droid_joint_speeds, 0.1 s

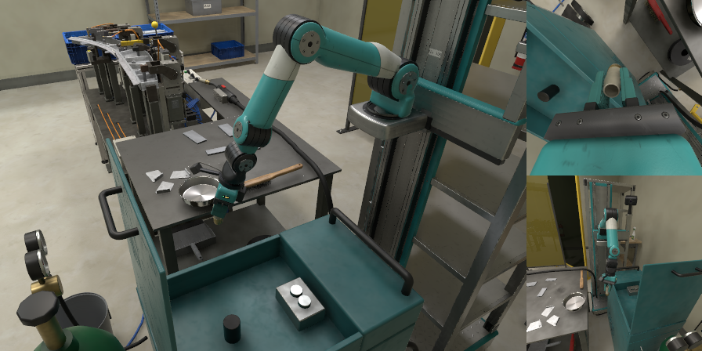R joints 0 61 98 11 4 30, 752 -152 185, 29 -18 -94, -54 -84 0, 20. Torso joints 840. Camera 1040 620 851, -40 -73 -56, -88 48 1

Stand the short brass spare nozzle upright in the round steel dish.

[0.53, -0.01, 0.01, -0.17, -0.07, -0.49, 1.00, 0.000]
